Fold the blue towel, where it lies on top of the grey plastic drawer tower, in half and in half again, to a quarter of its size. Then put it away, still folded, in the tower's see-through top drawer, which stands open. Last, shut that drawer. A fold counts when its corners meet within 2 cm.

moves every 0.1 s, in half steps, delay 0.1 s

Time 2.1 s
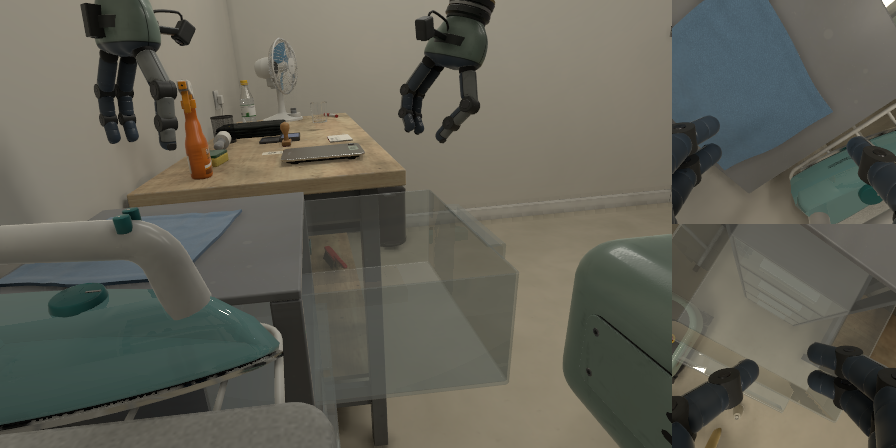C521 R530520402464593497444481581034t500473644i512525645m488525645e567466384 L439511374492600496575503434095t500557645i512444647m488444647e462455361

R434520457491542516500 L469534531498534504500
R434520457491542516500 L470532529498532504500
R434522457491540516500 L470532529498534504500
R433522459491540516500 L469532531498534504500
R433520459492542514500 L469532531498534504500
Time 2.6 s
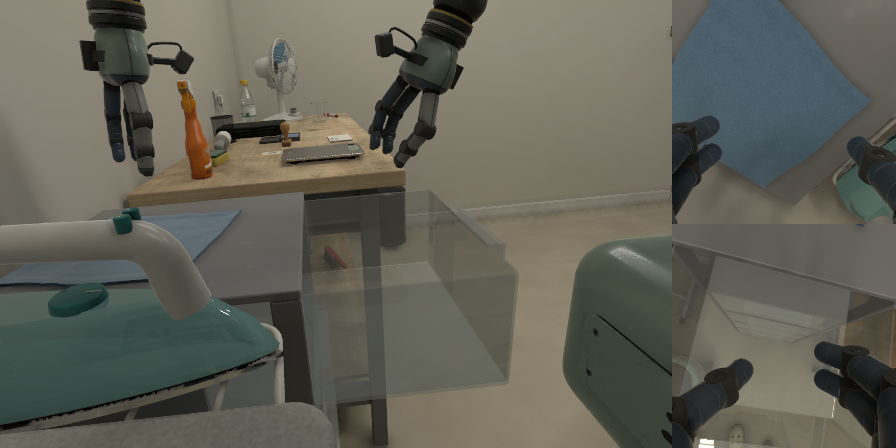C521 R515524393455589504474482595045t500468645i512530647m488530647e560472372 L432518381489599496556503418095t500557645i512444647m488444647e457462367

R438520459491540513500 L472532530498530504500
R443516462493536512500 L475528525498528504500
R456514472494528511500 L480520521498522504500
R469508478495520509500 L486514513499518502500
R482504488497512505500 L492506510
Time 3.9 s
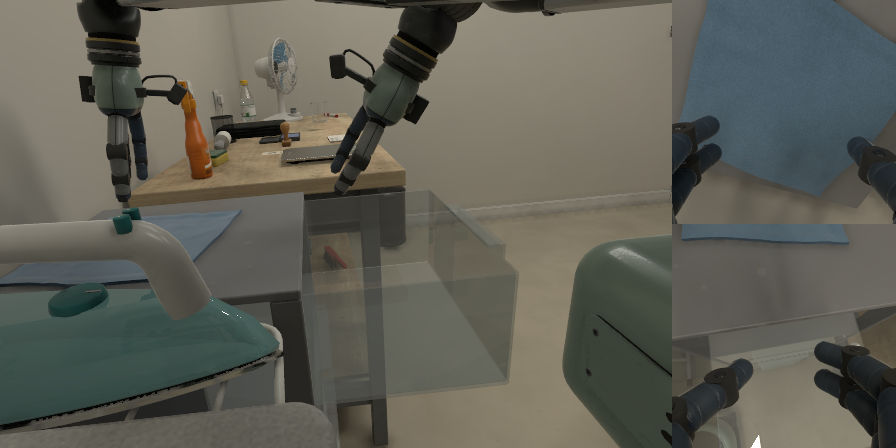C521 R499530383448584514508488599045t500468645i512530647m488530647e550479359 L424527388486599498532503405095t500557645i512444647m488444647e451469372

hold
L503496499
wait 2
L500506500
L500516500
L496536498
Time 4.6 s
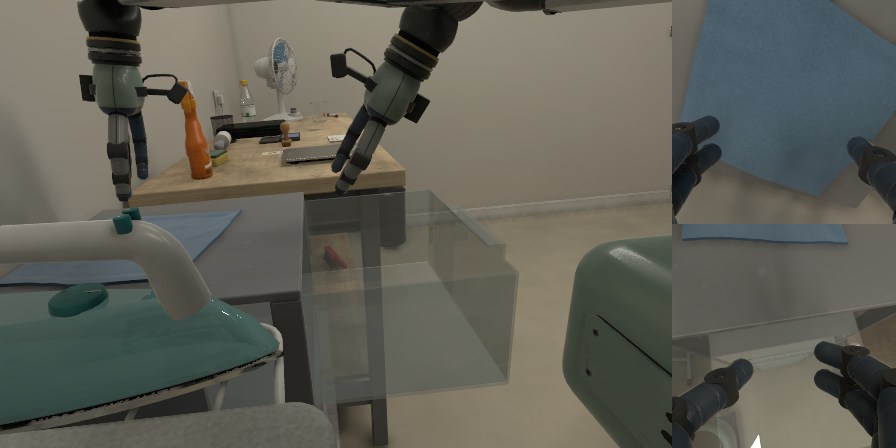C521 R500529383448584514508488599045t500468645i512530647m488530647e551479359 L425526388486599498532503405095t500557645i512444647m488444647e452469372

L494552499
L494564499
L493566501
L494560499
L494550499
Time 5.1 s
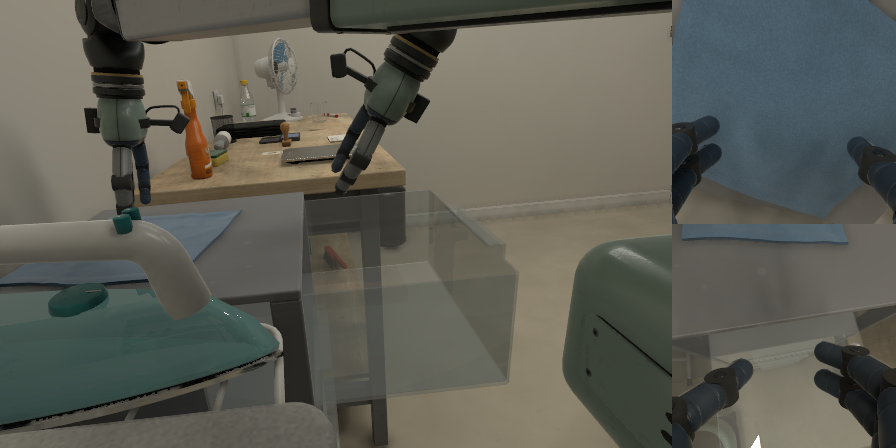C521 R500529383448584514508488599045t500468645i512530647m488530647e551479359 L423538388486599498532502405095t500557645i512444647m488444647e450478372

L496538498
L498528499
L500518500
L500512500
hold
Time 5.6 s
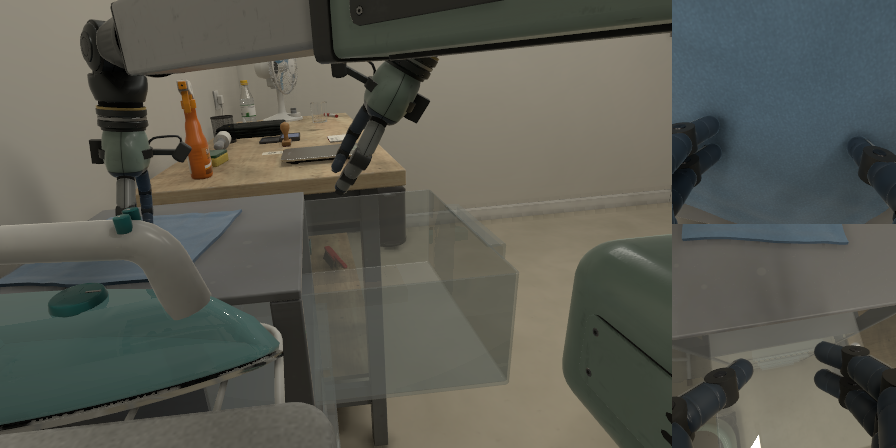C521 R500529383448584514508488599045t500468645i512530647m488530647e551479359 L422546388486599498532502405095t500557645i512444647m488444647e449485372

hold
L503504499
L508504498
L516502495
L524502493t500500501
L532502492i500501500
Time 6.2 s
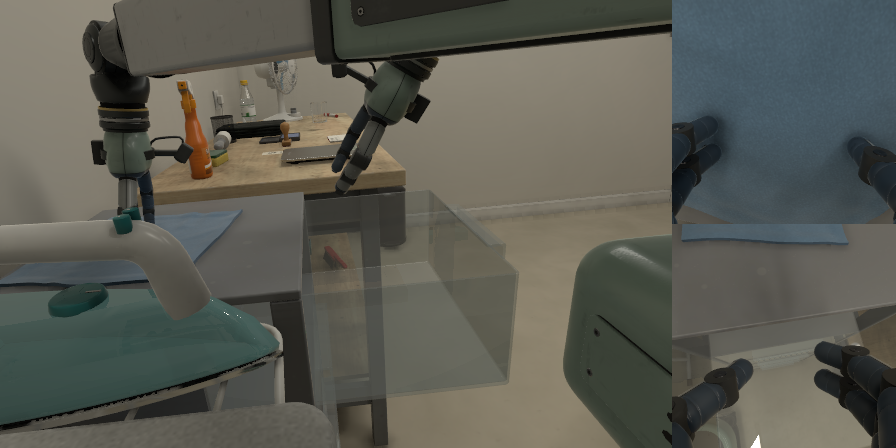C521 R500529383448584514508488599045t500468645i512530647m488530647e551479359 L423546387486599498533502405095t500556645i512444646m488444647e450486372

L537502491
L539502492i500502500
L540504490
L540504490
L540504490
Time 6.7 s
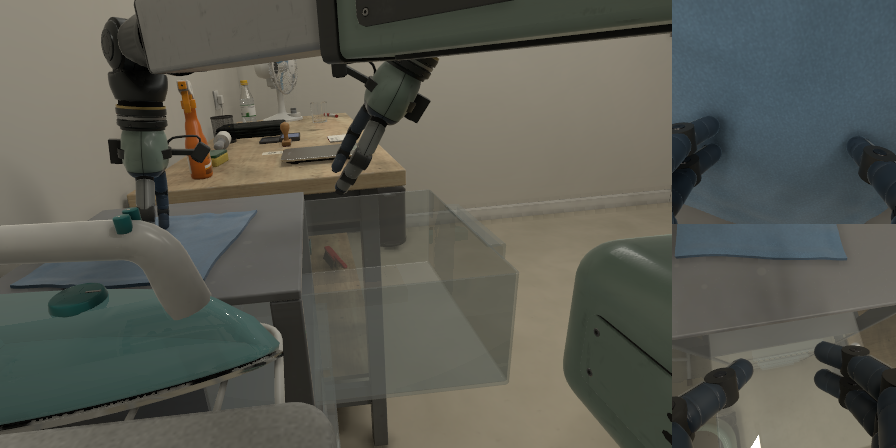C521 R500529383448584514508488599045t500468645i512530647m488530647e551479359 L430546385486599497532502405095t500556646i512445646m488444647e456485370

L540504490
L540504490
L540502490t500501500
L540502490
L539504492
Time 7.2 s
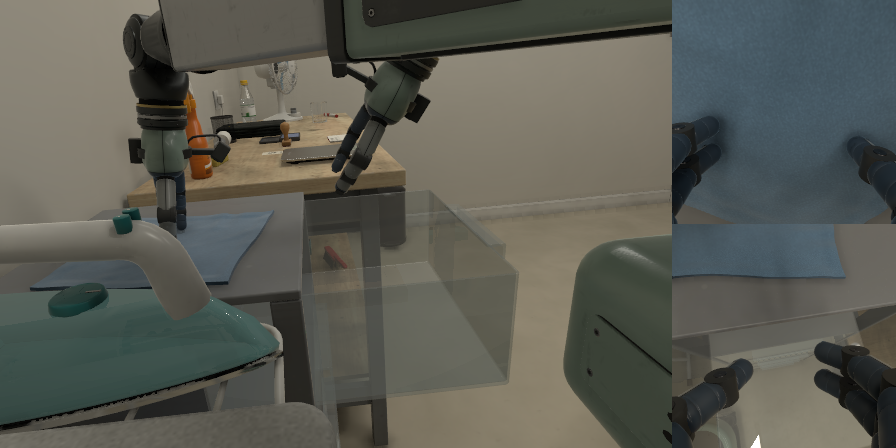C521 R500529383448584514508488599045t500468645i512530647m488530647e551479359 L438546383486599497532502405095t500557646i512445646m488444647e464485367

L534502491i500501501
L526500494
L518498496
L512488500
L507478499500500500500t500500499
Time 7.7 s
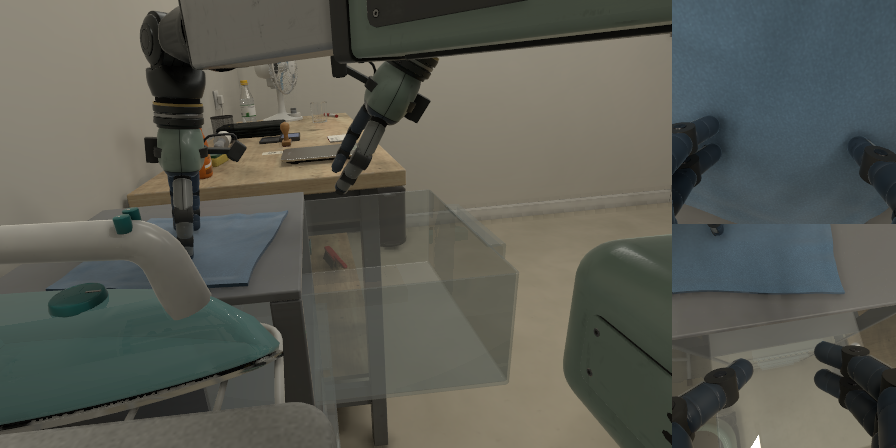C521 R500529383448584514508488599045t500468645i512530647m488530647e551479359 L443546381486599498532502405095t500557646i512445647m488444647e469485365

L504474500
L503476499t500499500i500499500
L502482501
hold
Li500500499
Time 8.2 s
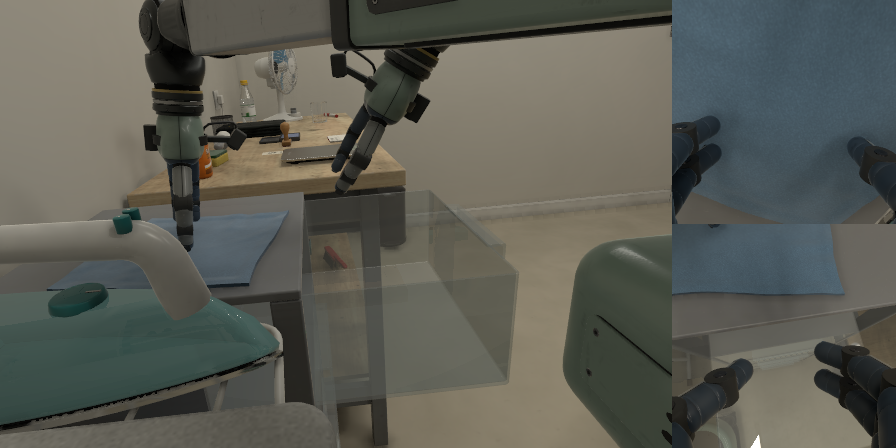C521 R500529383448584514508488599045t500468645i512530647m488530647e551479359 L444542381486599498532502405095t500556645i512445647m488444647e470482365

hold
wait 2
L500490500t500488500i500512500m500511500
L496480500i500513500
R498498499 L488462500500502500500i500513500m500511500
R492498498 L478448502500506500500t500495500i500512500m500512500
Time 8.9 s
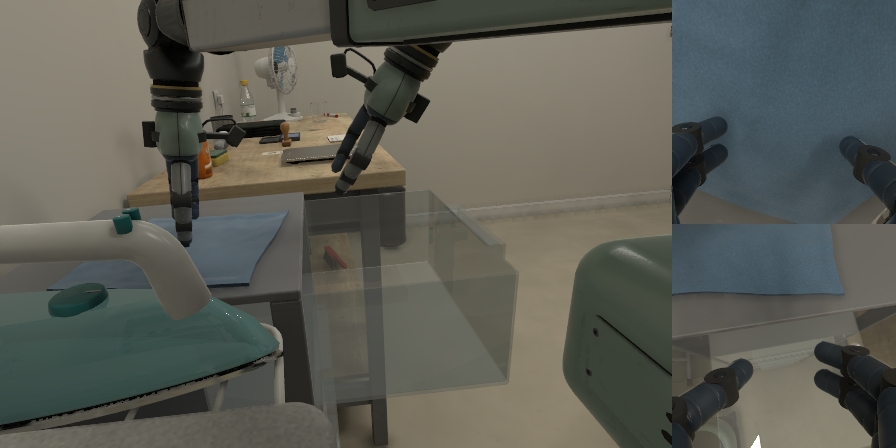C521 R500529383448584514508488599045t500468645i512530647m488530647e551479359 L443541382486599498532502405078t500548646i512453646m488452647e469481365

R477496496 L464442503501514498500t500497500i500512500m500512500
R461496492 L450442504502522496500t500496500i500505500m500512500
R442494489 L437452507500532496500t500493500i500505500m500505500
R430492487 L430462507500538496500t500497500i500501500m500501500
R429492488 L431472505500540496500t500493499i500507499m500505499
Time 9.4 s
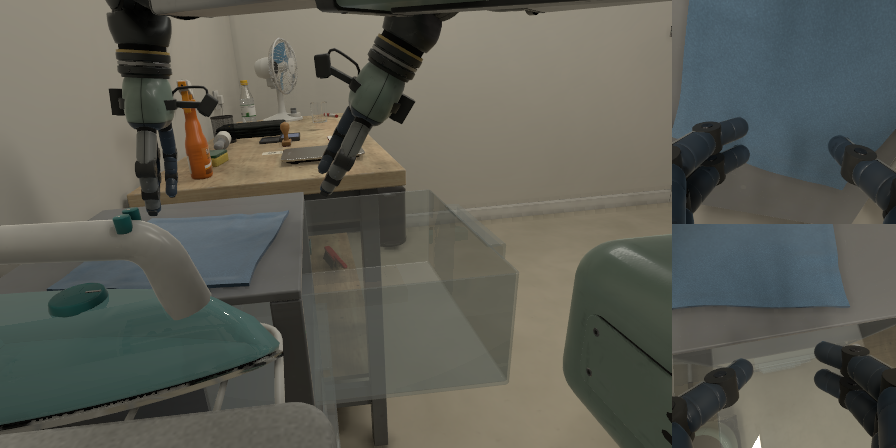C521 R494529382448584514508488599045t500468645i512530647m488530647e545479358 L435530382488599500521502402057t500541646i512466646m488467647e461472365

R433492489 L438476505502538496500t500496500i500502500m500502500
R450494491 L454480505502528496500t500495500m500502500
R467496493 L470486504501520498500t500496500i500502500m500503500
R486498497 L486492501501510498500t500488497i500509498m500510498
L495494502t500496500i500502500m500502500
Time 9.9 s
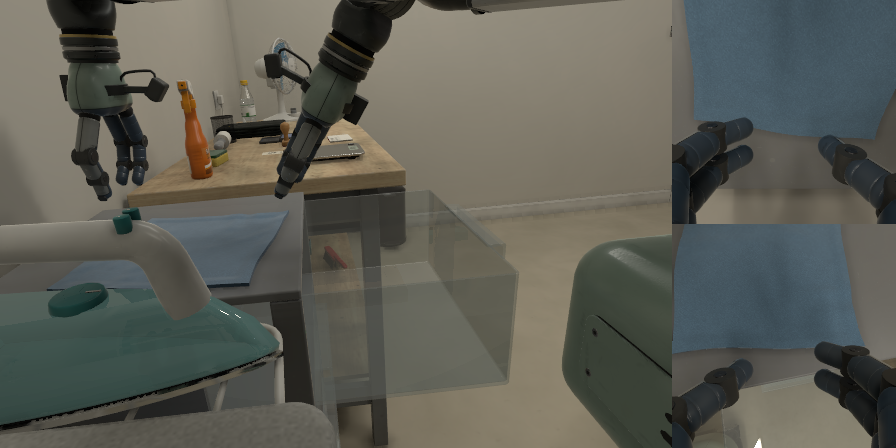C521 R480528380448584514508488599045t500468645i512530647m488530647e533478357 L422525383491600503497503400047t500534645i512469646m488469647e447467366

L500496500t500501501i500497501m500497501
Lm500494501
hold
Lt500501500
R499500502 L502502501
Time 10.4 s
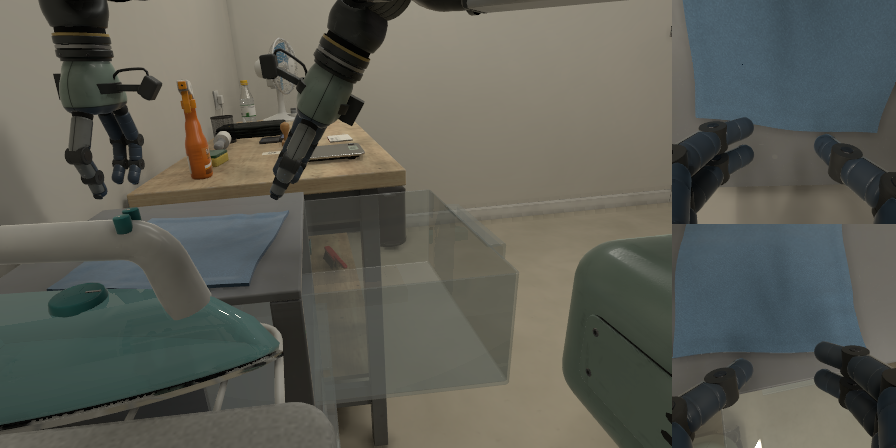C521 R480528380448584514508488599045t500468645i512530647m488530647e532478357 L422525383492600504495503400045t500532646i512469647m488469647e446467366

R495508502500502500500 L502510501
R486522504 L501526503
R478536506 L501544503
R470548509499500497500 L498560504501502498500
R466556511 L498568504
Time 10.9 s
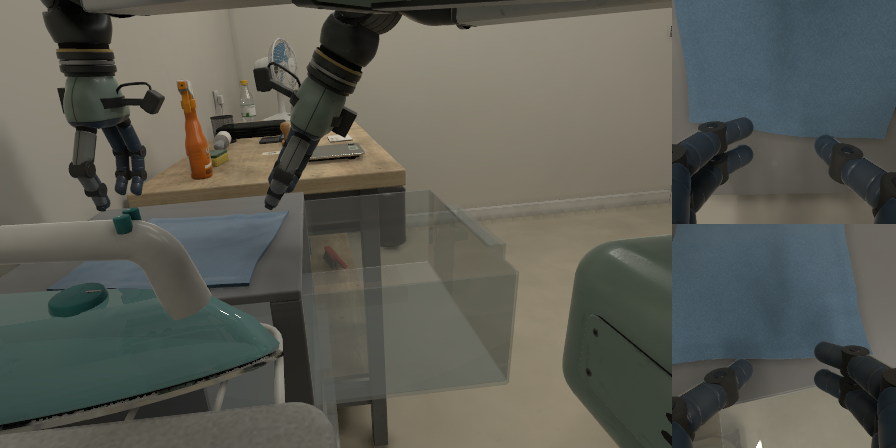C521 R477533380448584515509488599045t500468645i512530647m488530647e530481357 L421531384492600503495503400046t500532646i512469647m488469647e446471366

R467554510 L498564504
R473548508 L499556502498500499500
R480538507 L501544503
R485528506500502500500 L502534501
R491520504 L502524501
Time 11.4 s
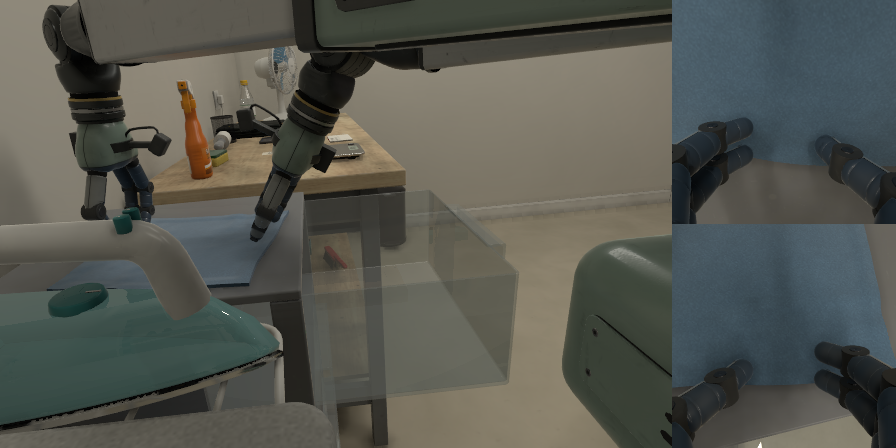C521 R470544382449585514508489599045t500468645i512530647m488530647e523490360 L421544384493600503494503400046t500532646i512469647m488469647e445482367

R495512502 L500514500
R497506501 L500508500
hold
R500502500
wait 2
Lt500495500i500505500m500505500
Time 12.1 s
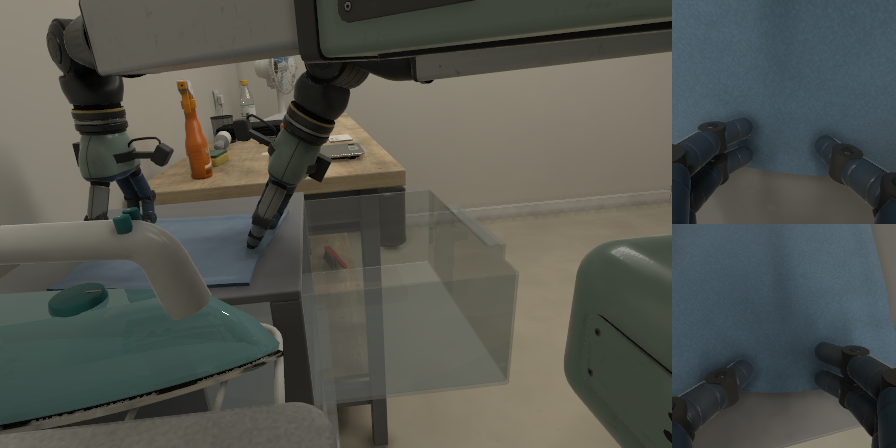C521 R469546382449585514509489599045t500469645i512530647m488531647e521492360 L420546384493600503494503400045t500532645i512469647m488469647e444485367

R502504501 L502504501
Rm500501500 Lt500495500i500505500m500505500
Rt500499501 Lt500495500i500505500m500505500
Rt500498501 Lt500495500i500505500m500505500
Lt500495500i500505500m500505500
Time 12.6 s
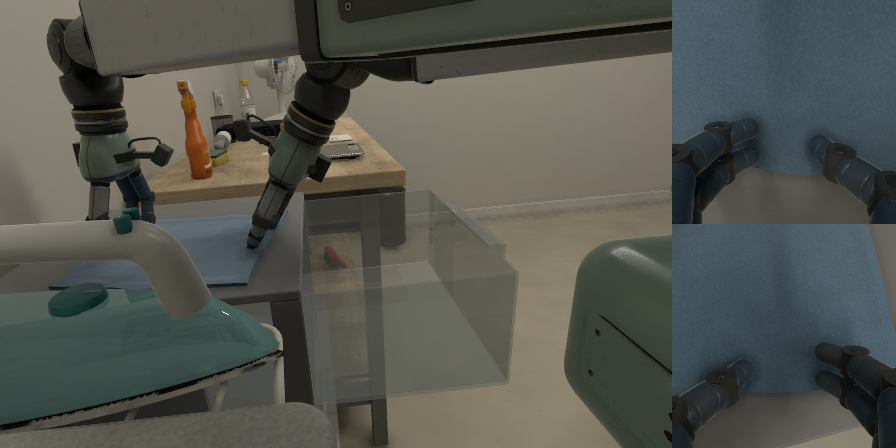C521 R469546382449585514509489599045t500469645i512530647m488531647e521492360 L420546384493600503494503400034t500526645i512474647m488475647e444485367

Lt500495500i500505500m500505500
Lt500495500i500505500m500505500
Lt500495500i500505500m500505500
Lt500495500i500505500m500505500
Rt500497500 Lt500496500i500505500m500505500
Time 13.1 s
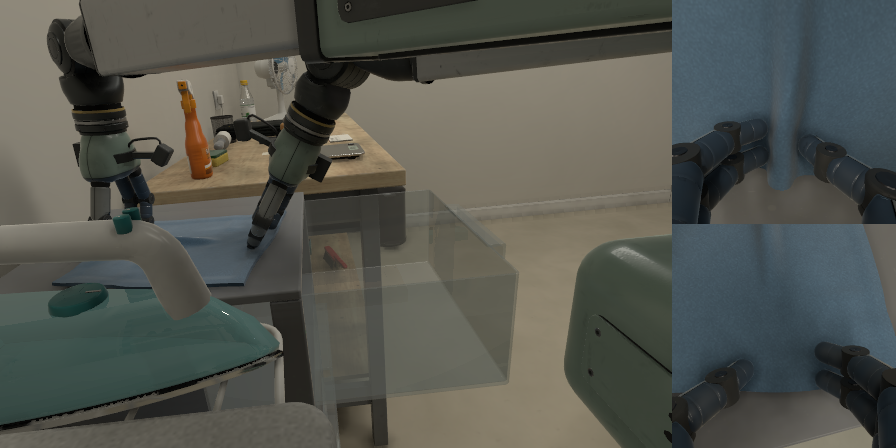C521 R469546382449585514509489599045t500469645i512530647m488531647e521492360 L420546384493600503494503400021t500519645i512480646m488482647e444485367

Rt500509500m500492500 Lt500496500i500504500m500505500
Rt500510502m500493502 Lt500496500i500504500m500505500
Rt500510502m500493502 Lt500496501i500504501m500506500
Rt500511500m500492501 Lt500496501i500504501m500506500
Rt500514498m500490499 Lt500495500i500504500m500506499
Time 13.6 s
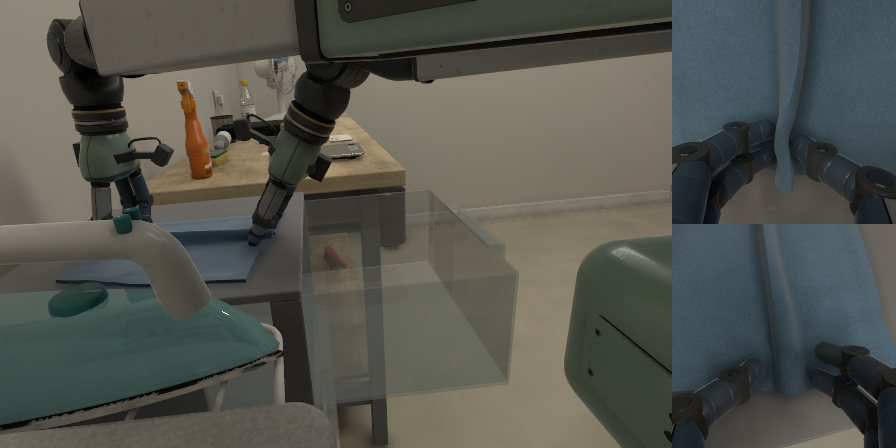C521 R469546382449585514509489599033t500478647i512530647m488526648e521492360 L421546384493600503494503400008t500513646i512486646m488489647e444485367

Rt500513498m500489499 Lt500494500i500505500m500506500
Rm500489498 Lt500494500i500505500m500506500
Rm500490499 Lt500499499i500505500m500506499
Rm500490498 Li500506500m500508499
Rm500490498 Li500506499m500504498
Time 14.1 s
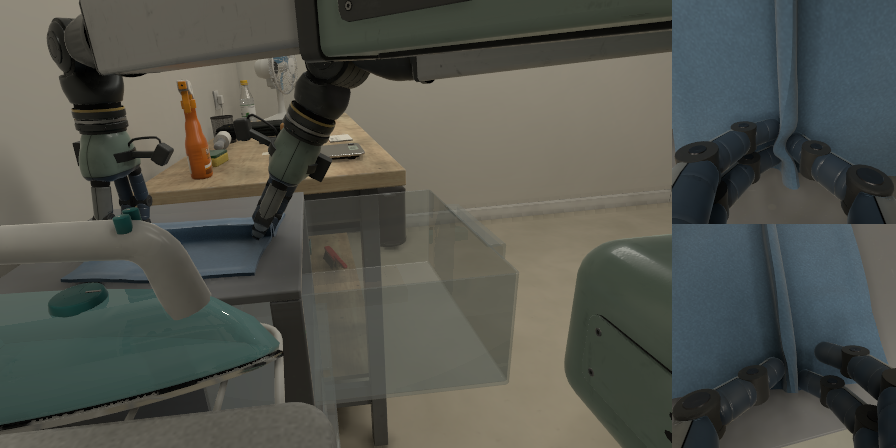C521 R469546383449585515509488599014t500492645i512530647m488515647e521492360 L421546384493600503494503400002t500511646i512490647m488492648e444485367

Lt500498499i500504499
Lt500490496i500506497m500509496
Lt500482492i500512494m500515493
Lt500476488i500516492m500519490
Lt500477488
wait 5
R500504500 L501502498
R500502500 L501500498
R501494498 L501492498
R501480498 L502480501
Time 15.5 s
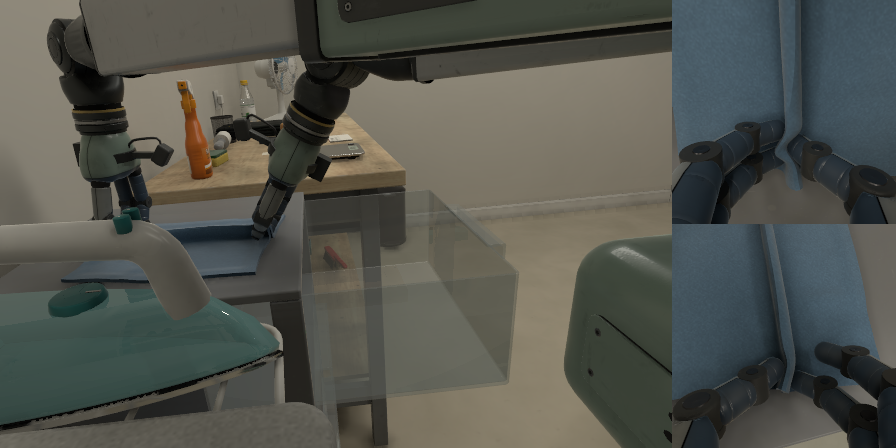C521 R469546383449585515509488599012t500491645i512530647m488511646e521492360 L421546384493600503494503400000t500510646i512493646m488495647e444485367

R501472498 L502470501
R502468501 L502466501
R504474502 L503474499
L503484499
hold
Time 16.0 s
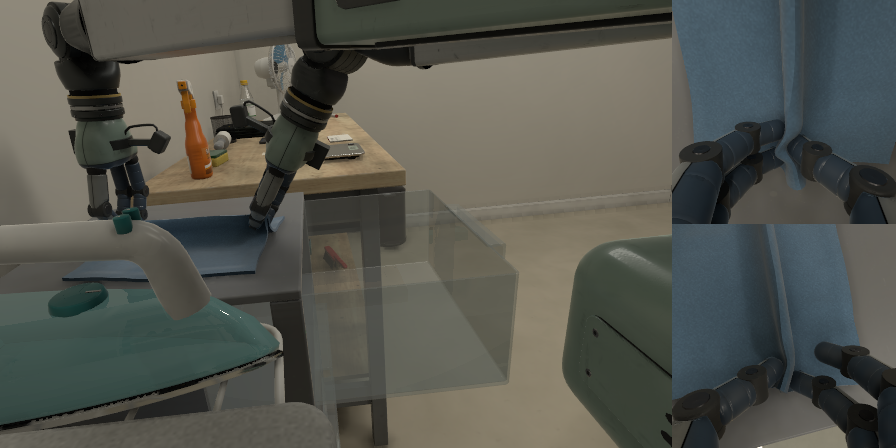C521 R469541382450585515509489599012t500491645i512530647m488510646e521488360 L420541384493600503494503400000t500510646i512493646m488495647e444481367

hold
hold
R501490503 L501490503502500501500
R501482507501500503500 L502482508504500502500
R503468515502500505500 L502466517504500505500
R504456525504500509500 L502454526507500508500
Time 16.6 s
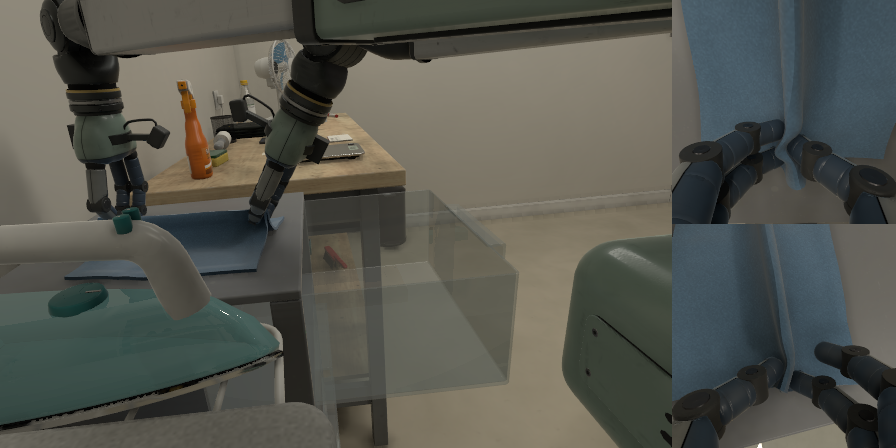C521 R469540383449585515509489599012t500491645i512530647m488510646e521487360 L420540385493600504494504400000t500510646i512493646m488495647e445480367

R505446537507500513500 L502444538509500512500
R504442548510502515500 L503440545513500514500
R502440554512502516500 L503440552515500515500
R502442558511502517500 L503438557515500515500
R502444558513502518500 L504440559515502515500
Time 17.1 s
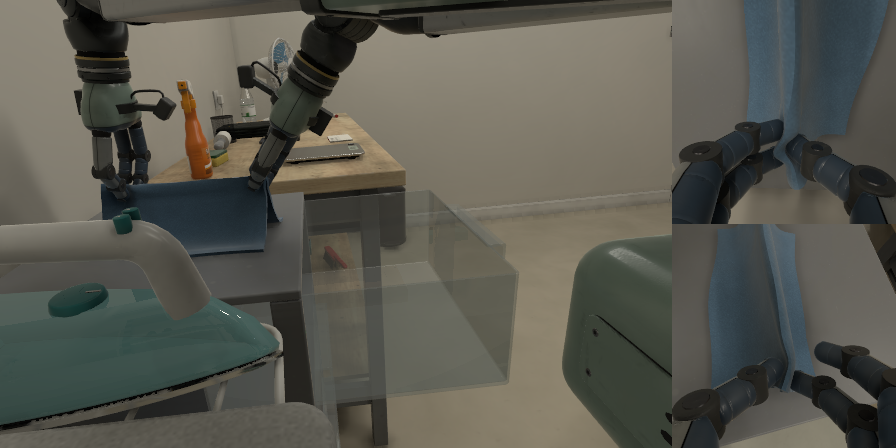C521 R469529391442579519511484598012t500491645i512530647m488510646e525481365 L420529393485598511494510401000t500510646i512493646m488495647e449471370

R502448554511502517500 L502444554515502515500
R504456543510502515500 L504456543512500511500
R503468531508502511500 L504468530509500509500
R505482516 L502480517506500506500
R502490508
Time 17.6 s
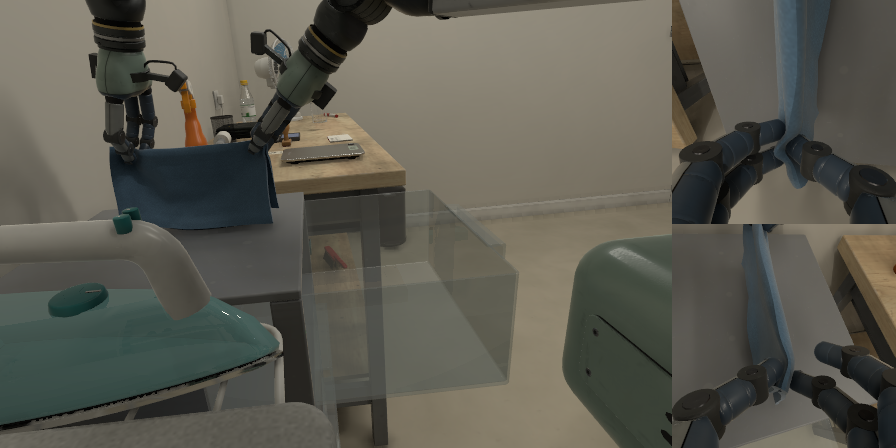C521 R469519402434571525514479597012t500491645i512530647m488510646e529477371 L420519403476595520492518402000t500510645i512493646m488495647e453464374

hold
hold
hold
hold
hold
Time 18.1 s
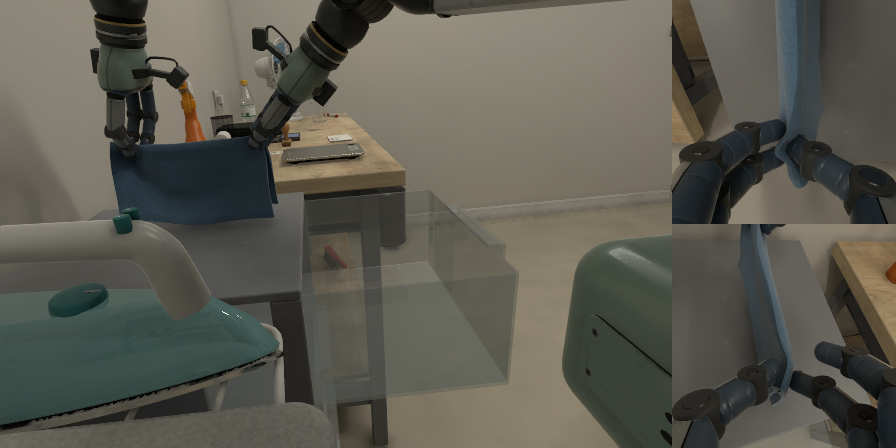C521 R469518403433570526515478596012t500491645i512530647m488510646e529476371 L420518404475594521491520402000t500510645i512493646m488495647e454464374

hold
hold
hold
hold
hold
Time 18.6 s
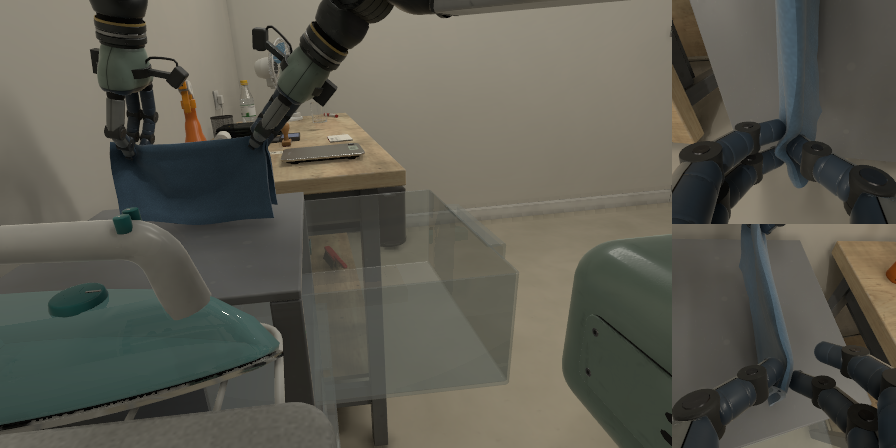C521 R469518403433570526515478596012t500491645i512530647m488510646e529476371 L420518404475594521491520402000t500510645i512493646m488495647e454464374

hold
hold
hold
hold
hold
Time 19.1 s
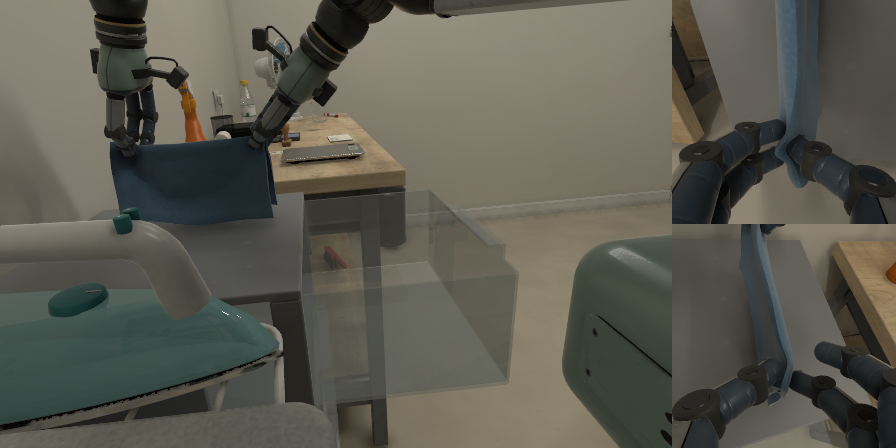C521 R469518403433570526515478596012t500491645i512530647m488510646e529476371 L420518404475594521491520402000t500510645i512493646m488495647e454464374

hold
hold
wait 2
R503502495501500498500 L502502496501500498500
R501506489501502494500 L501506489501500494500
R500516479504502489500 L500516479505502487500
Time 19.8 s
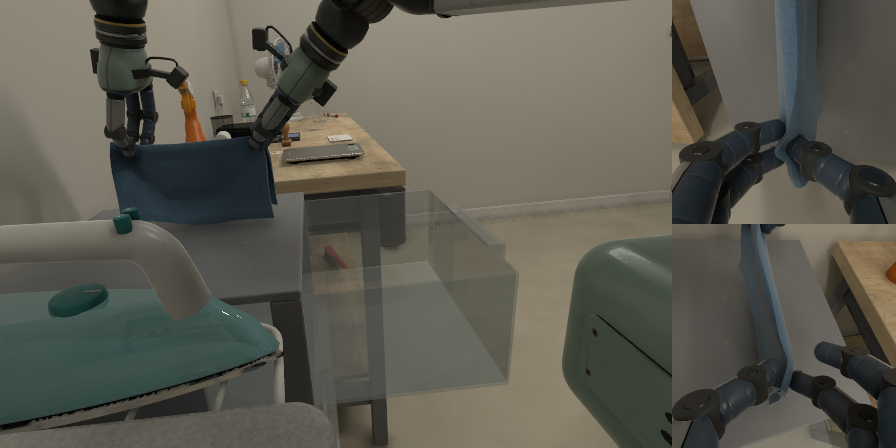C521 R469518403433570526515478596012t500491645i512530647m488510646e529477371 L420518404475594521491520402000t500510645i512493646m488495647e454464374

R498522470505504482500 L498524470508504481500
R498532458506506481500 L497532460509504480500
R497536451506506481500 L497538451509504480500
R498540446505506482500 L496540445510502482500
R497540443506504485500 L495540443509502487500
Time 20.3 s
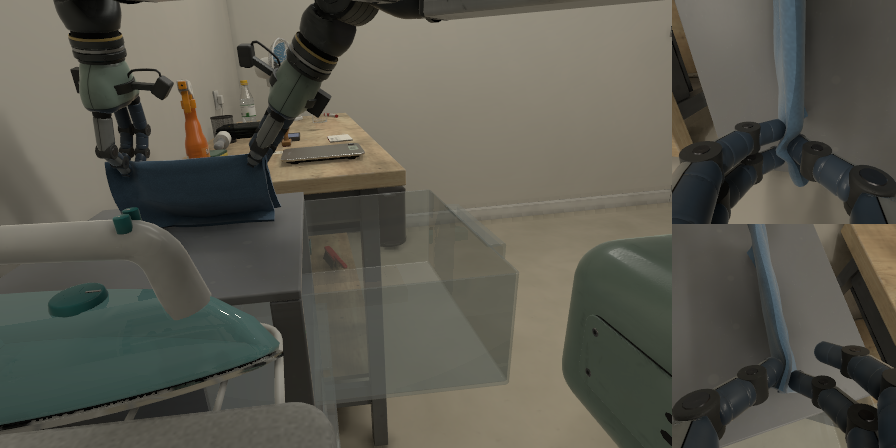C521 R468524396443576531515473595012t500491645i512530647m488510646e524478363 L420524398487596527492526404000t500510645i512493646m488495647e447468366

R496540441505504487500 L498540442509502491500
R497540439506504489500 L499540440508502493500
R498538442 L497538439509500496500
R498538442505502496500 L498538442509500496500
R498536444505502498500 L497536443509500496500
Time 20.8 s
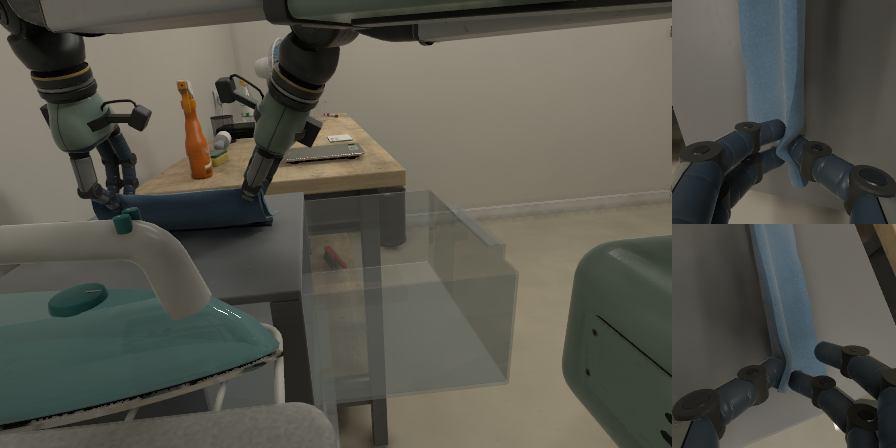C521 R467533383451579536515467593012t500491645i512530647m488510646e520484350 L419533385494594533493533406000t500510645i512493646m488495647e444477351

R498534444508500502500 L496534445508502498500
R499530447509500509500 L498532446510502499500
R501530448511500513500 L498528449510500499500
R500528454510500515500 L500524454510500499500
R500522459509500512500 L499522461507500499500
